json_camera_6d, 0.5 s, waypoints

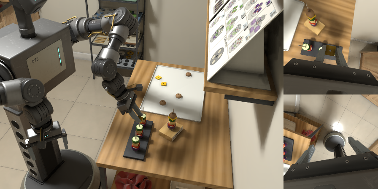R -346 213 1036, -3 77 63, -89 26 -36, 110. L -14 102 1248, 51 73 45, -21 62 -76, 31. Base. Camera 1053, 3 -77 -63
{"right": {"position": [-0.346, 0.213, 1.036], "rotation": [0.447, 0.577, -0.684, -0.894, 0.265, -0.361], "gripper": 0.110}, "left": {"position": [-0.014, 0.102, 1.248], "rotation": [0.834, -0.291, -0.469, -0.212, 0.616, -0.759], "gripper": 0.031}, "base": [0.000, 0.000, 0.000]}

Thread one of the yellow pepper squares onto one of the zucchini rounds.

{"right": {"position": [-0.346, 0.212, 1.036], "rotation": [0.447, 0.577, -0.684, -0.894, 0.265, -0.361], "gripper": 0.110}, "left": {"position": [-0.052, 0.129, 1.217], "rotation": [0.834, -0.291, -0.469, -0.212, 0.616, -0.759], "gripper": 0.022}, "base": [0.000, 0.000, 0.000]}
